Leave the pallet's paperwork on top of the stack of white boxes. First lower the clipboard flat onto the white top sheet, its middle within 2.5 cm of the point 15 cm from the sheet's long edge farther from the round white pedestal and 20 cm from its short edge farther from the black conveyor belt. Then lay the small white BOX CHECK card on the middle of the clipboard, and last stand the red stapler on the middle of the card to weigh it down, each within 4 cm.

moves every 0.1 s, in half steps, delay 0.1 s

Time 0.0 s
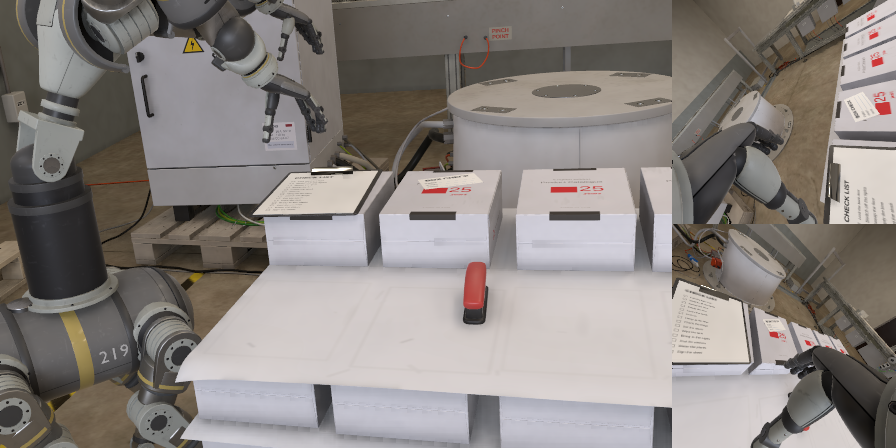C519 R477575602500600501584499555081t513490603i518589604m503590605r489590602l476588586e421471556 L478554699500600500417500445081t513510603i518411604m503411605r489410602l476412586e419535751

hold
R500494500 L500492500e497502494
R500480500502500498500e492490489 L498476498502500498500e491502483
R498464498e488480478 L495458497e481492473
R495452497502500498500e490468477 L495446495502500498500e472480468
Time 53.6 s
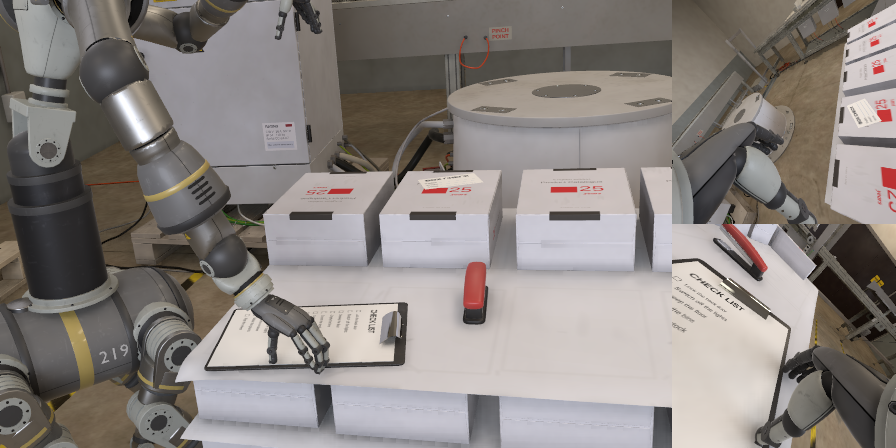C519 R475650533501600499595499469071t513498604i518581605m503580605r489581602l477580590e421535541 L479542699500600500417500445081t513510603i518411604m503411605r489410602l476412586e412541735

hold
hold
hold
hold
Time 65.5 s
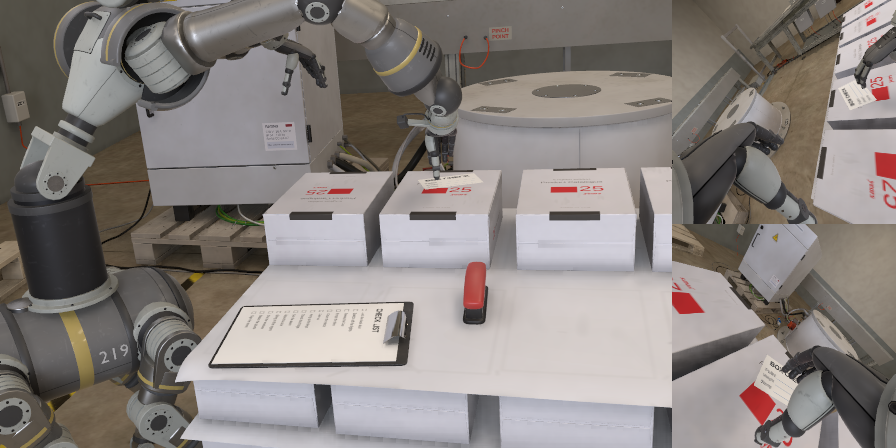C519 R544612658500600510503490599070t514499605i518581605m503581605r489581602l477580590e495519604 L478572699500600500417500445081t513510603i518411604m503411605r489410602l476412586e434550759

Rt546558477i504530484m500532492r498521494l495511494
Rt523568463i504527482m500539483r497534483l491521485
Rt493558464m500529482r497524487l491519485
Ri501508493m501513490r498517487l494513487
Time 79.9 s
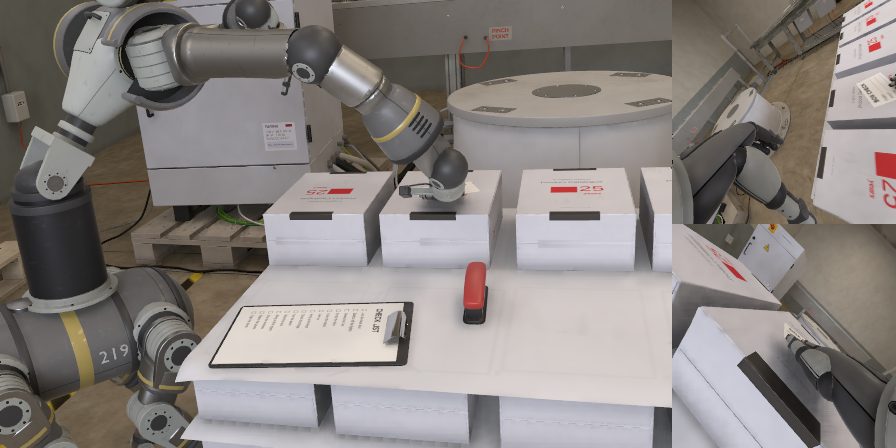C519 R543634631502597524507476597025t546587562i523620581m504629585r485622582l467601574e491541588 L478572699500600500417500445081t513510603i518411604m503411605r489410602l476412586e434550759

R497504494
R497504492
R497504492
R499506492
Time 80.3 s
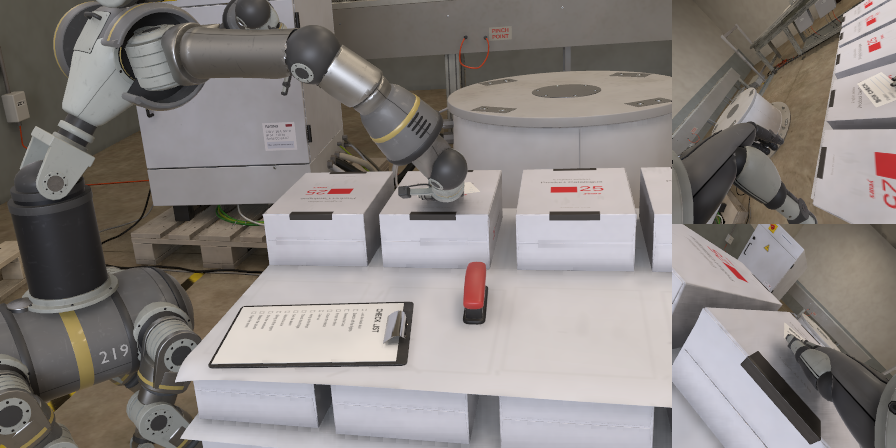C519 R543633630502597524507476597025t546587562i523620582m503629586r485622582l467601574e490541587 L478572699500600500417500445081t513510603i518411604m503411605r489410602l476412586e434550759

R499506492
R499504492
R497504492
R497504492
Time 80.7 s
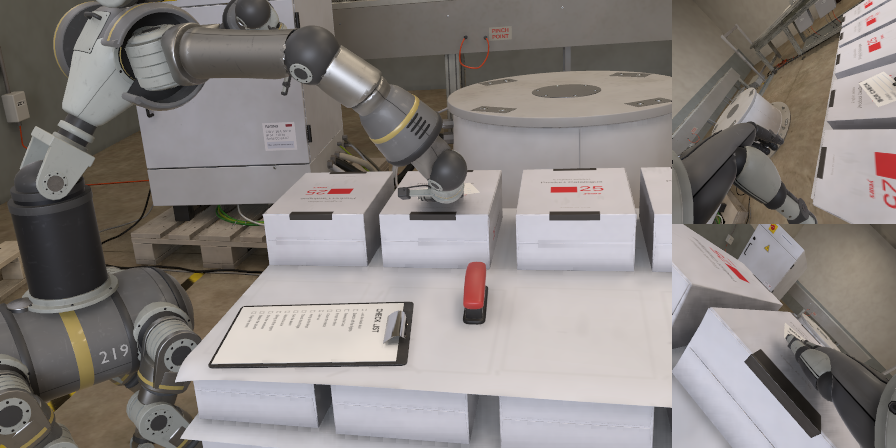C519 R542634629502597524507476597025t546587562i523620582m503629585r485622582l467601574e490541587 L478572699500600500417500445081t513510603i518411604m503411605r489410602l476412586e434550759

hold
R499504496
hold
Rm501494507
R500504498
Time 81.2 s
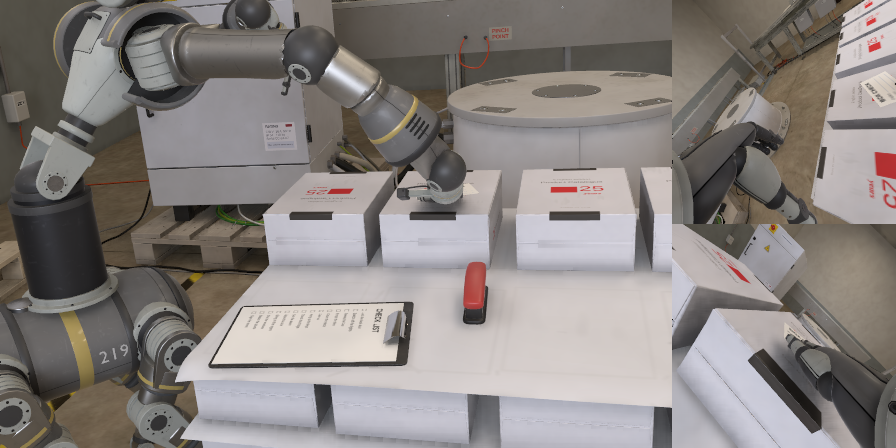C519 R542634628502597524507476597025t546587562i523620582m503629585r485622582l467601574e489541586 L478572699500600500417500445081t513510603i518411604m503411605r489410602l476412586e434550759

hold
R500504498
R499504496m501493507
R499504494
R499504494
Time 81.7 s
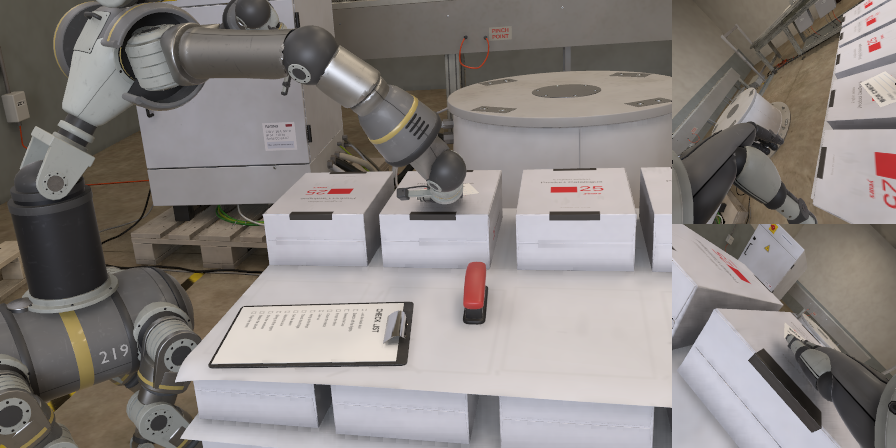C519 R542634628502597524507476597025t546587562i523620582m503629585r485622582l467601574e489541586 L479572699500600500417500445081t513510603i518411604m503411605r489410602l476412586e434550759

R499504492
R498504490
R498504490
R498504490
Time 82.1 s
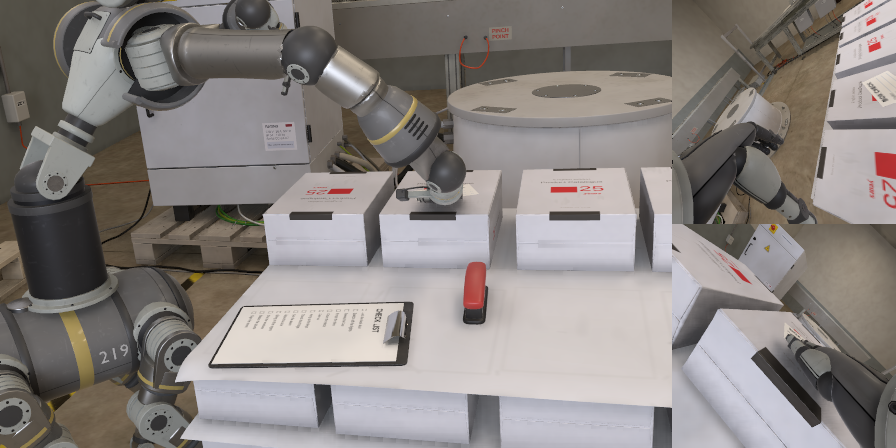C519 R542633626502597524507476597025t546587562i523620582m504629586r485622582l467602574e489541585 L478572699500600500417500445081t513510603i518411604m503411605r489410602l476412586e434550759

R499504492
R499506494
R499506494
R499506492
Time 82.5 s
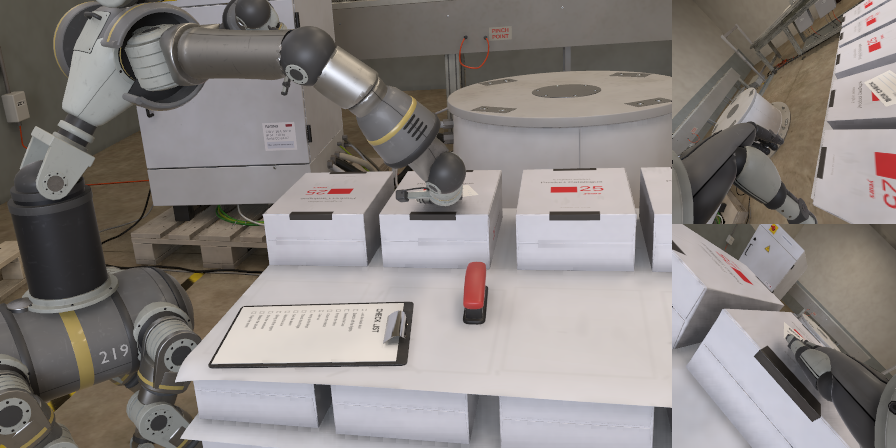C519 R541634625502597524507476597025t546587562i523620582m504629586r485622582l467602574e488541584 L478572699500600500417500445081t513510603i518411604m503411605r489410602l476412586e434550759

R498506490
R498506490
R498504490
R498504490
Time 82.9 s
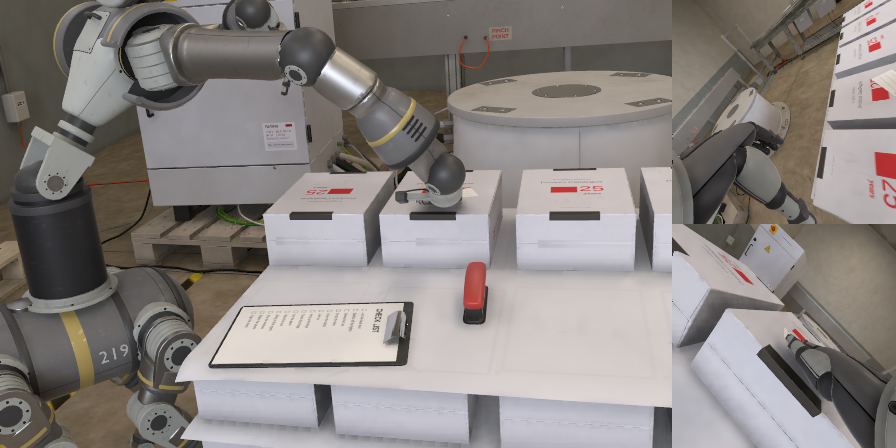C519 R541634624502597524507476597025t546587562i523620581m504629585r485622582l467602574e488542584 L478572699500600500417500445081t513510603i518411604m503411605r489410602l476412586e434550759

R499504492
R499504492
R499504492m500493507
R499504492
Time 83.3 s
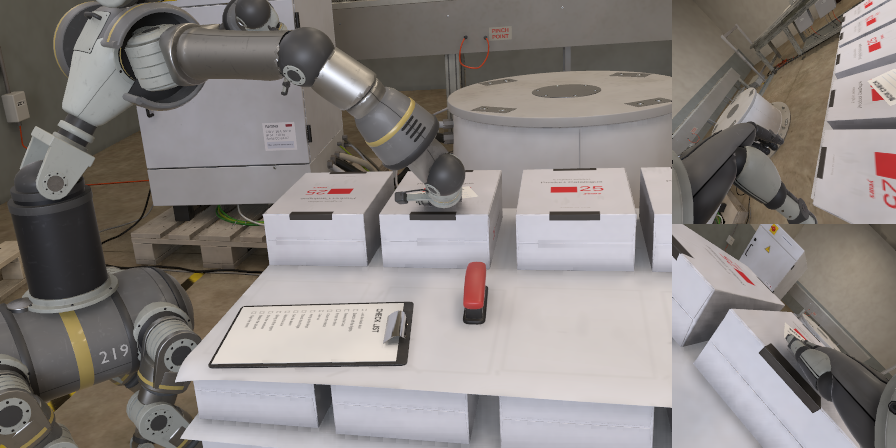C519 R541634622502597524507476597025t546587562i523620581m504629585r485622582l467602574e488541583 L478572699500600500417500445081t513510603i518411604m503411605r489410602l476412586e434550759

R499504492
R499506492
R499506492
R499504492
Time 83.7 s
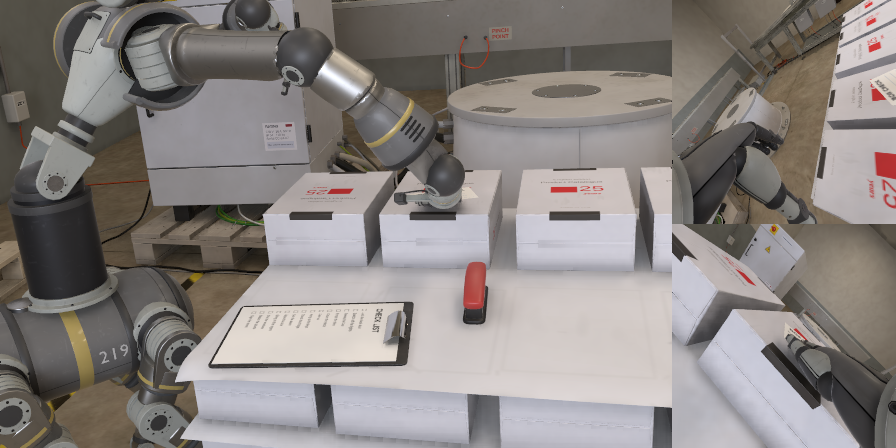C519 R540634621502597524507476597025t546587562i523620581m504629585r485622582l467602574e487542583 L478572699500600500417500445081t513510603i518411604m503411605r489410602l476412586e434550759

R499504492
R499504494
R499504492m501493507
R499504492
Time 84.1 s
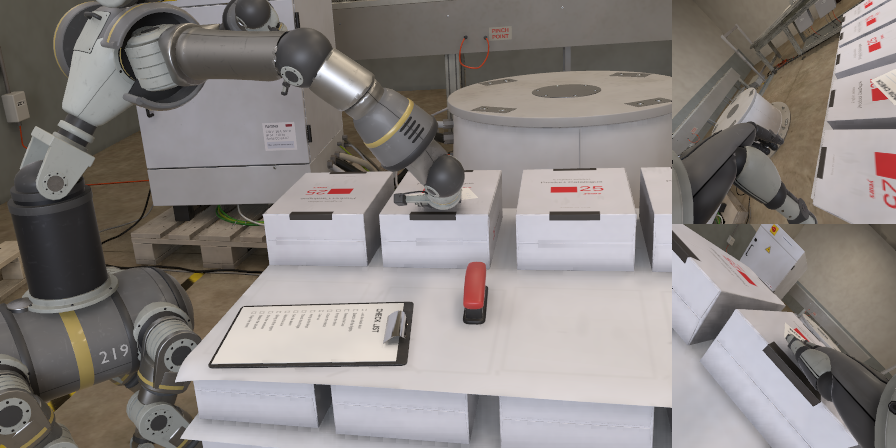C519 R540634620502597524507476597025t546587562i523620581m503629585r485622582l467602574e487542582 L478572699500600500417500445081t513510603i518411604m503411605r489410602l476412586e434550759

R499504492
R499504494
R499504494
R499504494
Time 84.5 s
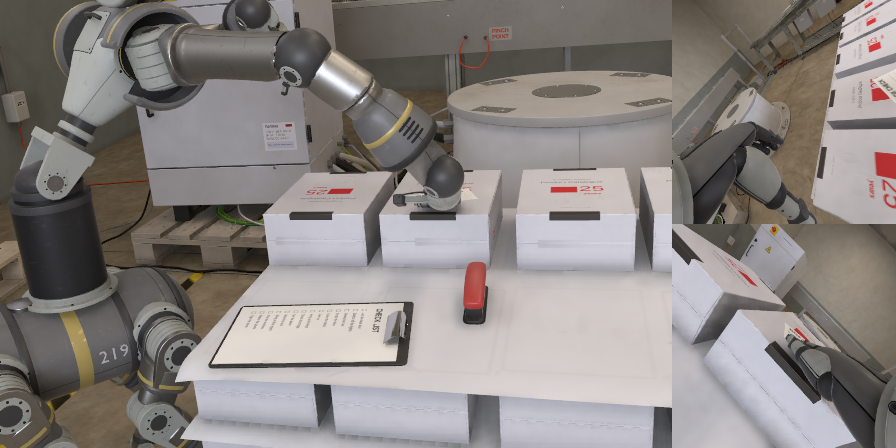C519 R540634619502597524507476597025t546587562i523620581m504629586r485622582l467602574e486542582 L478572699500600500417500445081t513510603i518411604m503411605r489410602l476412586e434550759

R499504492
R499504492
R499504492
R501504492
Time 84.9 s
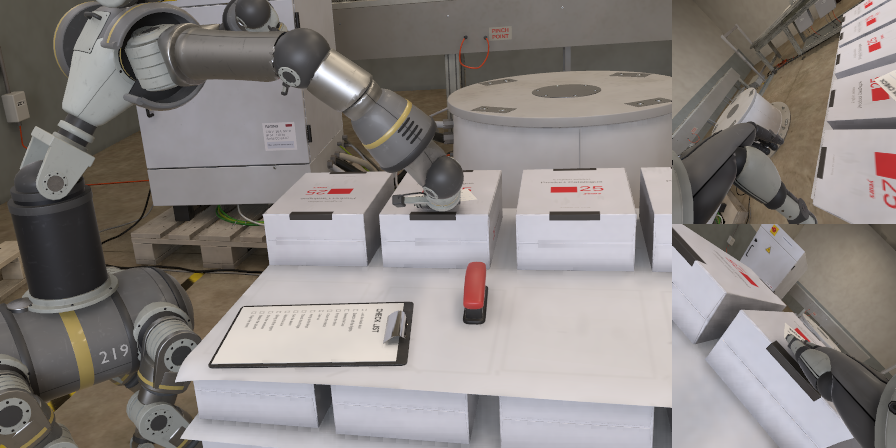C519 R539633618502597524507476597025t546587562i523620581m504629586r485622582l467602574e486542581 L478572699500600500417500445081t513510603i518411604m503411605r489410602l476412586e434550759

R501504492
R499504492
R499506492m500493507
R499506492
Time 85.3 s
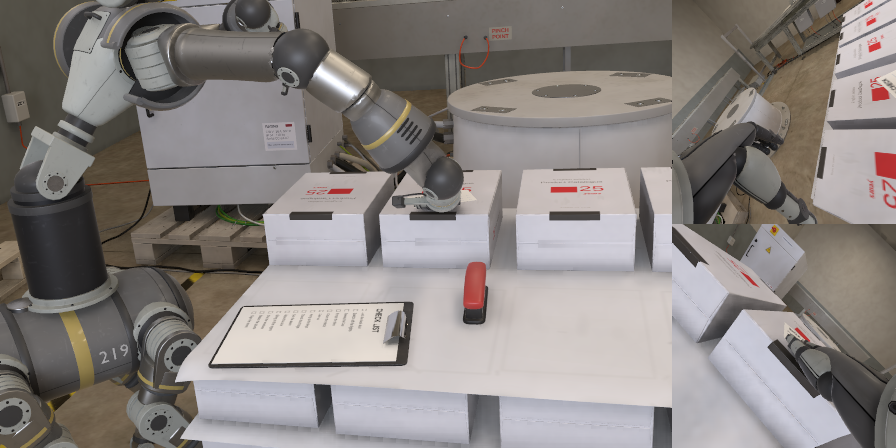C519 R539633617502597524507476597025t546587562i523620582m504629586r485622582l467602574e486542580 L478572699500600500417500445081t513510603i518411604m503411605r489410602l476412586e434550759

R499504492
R497504492
R497504492
hold
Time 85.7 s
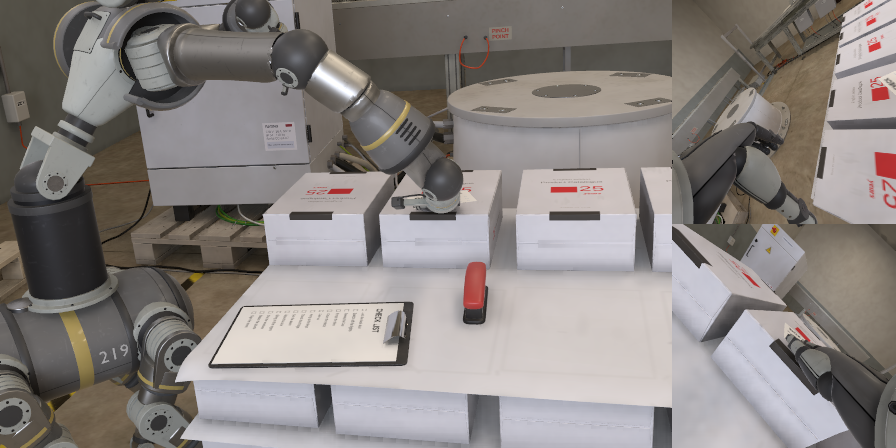C519 R539634616502597524507476597025t546587562i523620581m504629585r485622582l467602574e485542580 L478572699500600500417500445081t513510603i518411604m503411605r489410602l476412586e434550759

R499504492
R499504492
hold
hold
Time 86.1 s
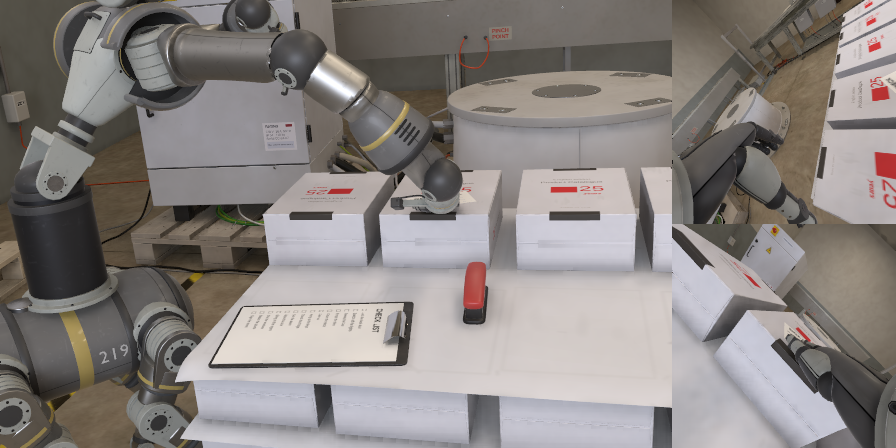C519 R538634615502597524507476597025t546587562i523620581m504629586r485622582l467602574e485542579 L478572699500600500417500445081t513510603i518411604m503411605r489410602l476412586e434550759

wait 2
R499504496
R499504494
R499506492
R499506492
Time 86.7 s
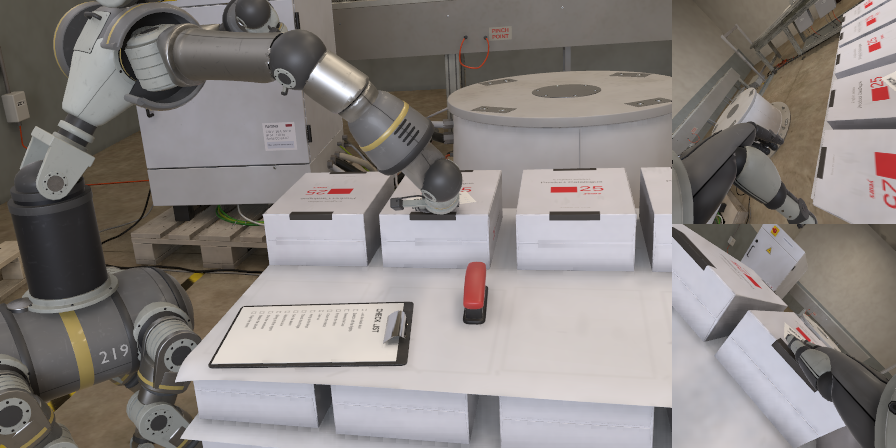C519 R538634614502597524507476597025t546587562i523620582m504629586r485622582l467602574e485542579 L478572699500600500417500445081t513510603i518411604m503411605r489410602l476412586e434550759

hold
R499504492
R501504492
R501504492
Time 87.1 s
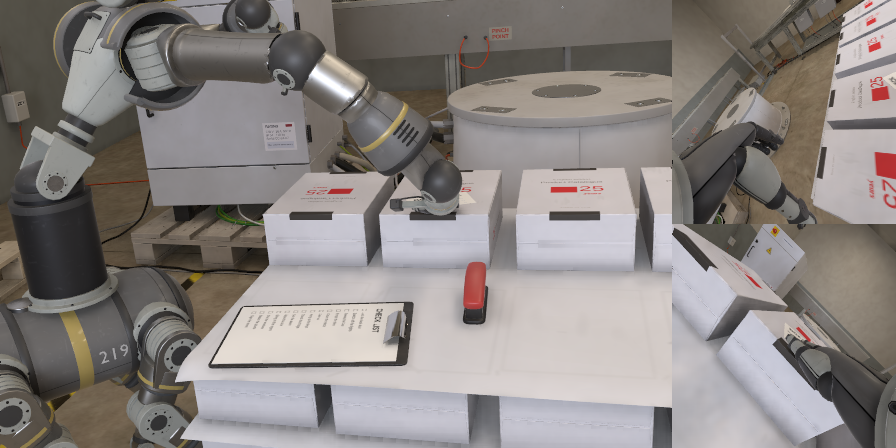C519 R538634613502597524507476597025t546587562i523620582m504629586r485622582l467602574e484542579 L478572699500600500417500445081t513510603i518411604m503411605r489410602l476412586e434550759

R499504494
R499504492
R499504492
R499504492
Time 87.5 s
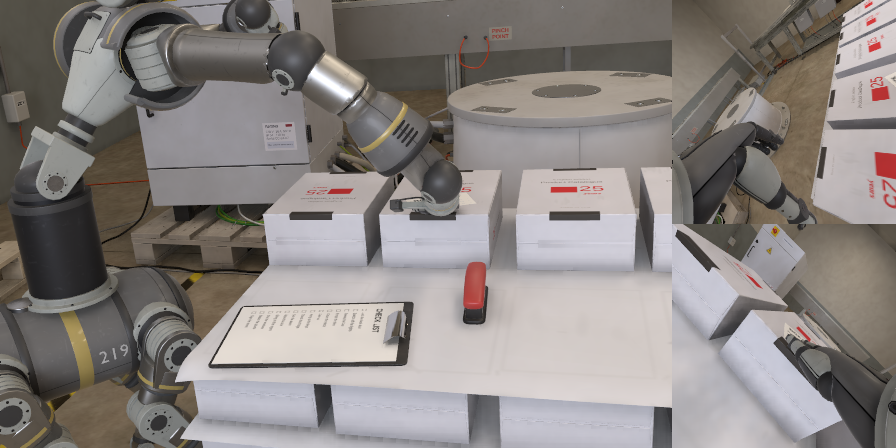C519 R538633612502597524507476597025t546587562i523620582m504629586r485622582l467602574e484542578 L478572699500600500417500445081t513510603i518411604m503411605r489410602l476412586e434550759

R499504492
R499504492m500494508
R499504492
R499502492
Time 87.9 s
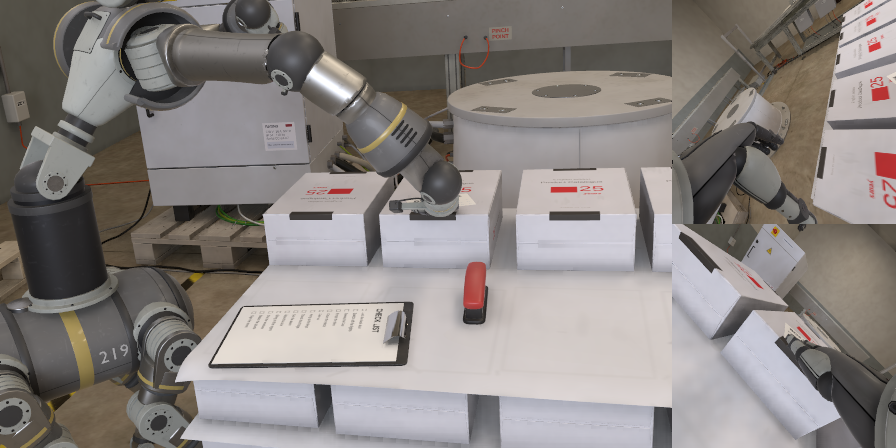C519 R538634611502597524507476597025t546587562i523620582m503629586r485622582l467602574e484542578 L479572699500600500417500445081t513510603i518411604m503411605r489410602l476412586e434550759

R501502492m500492508
R499504492m500491509
R499504494
R499504494m501493507
